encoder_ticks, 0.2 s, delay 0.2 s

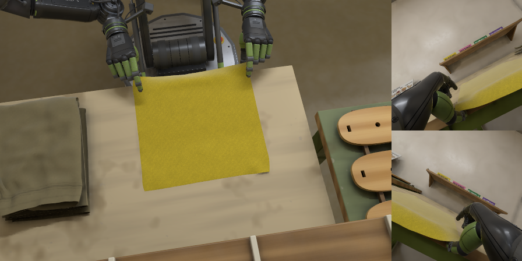R joints 56 49 -121 124 -56 -85 125, 411 -137 18, 75 22 -63, 64 0 77, 36, tips 15 12 124, 15 81 125, 6 44 74, -10 40 66, -21 39 59. L joints 55 51 -120 124 -57 -85 125, 407 146 16, 75 -21 -63, -65 0 -76, 35, tips 15 -12 124, 15 -82 125, 6 -43 74, -10 -40 66, -21 -39 59. Torso joints 380. Base. Camera 923 -66 931, -37 6 -93, 14 99 0
2680,2608,675,3458,1406,1077,3465,36,15,12,124,15,81,125,6,44,74,-10,40,66,-21,39,59,2669,2626,680,3461,1396,1081,3469,35,15,-12,124,15,-82,125,6,-43,74,-10,-40,66,-21,-39,59,380,0,0,2048

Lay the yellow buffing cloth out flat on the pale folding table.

2690,2621,683,3486,1416,1081,3446,36,15,12,124,15,81,125,6,43,74,-10,41,66,-21,39,60,2678,2638,688,3490,1407,1084,3449,36,15,-12,124,15,-82,125,6,-43,74,-10,-40,66,-21,-39,59,380,0,0,2048
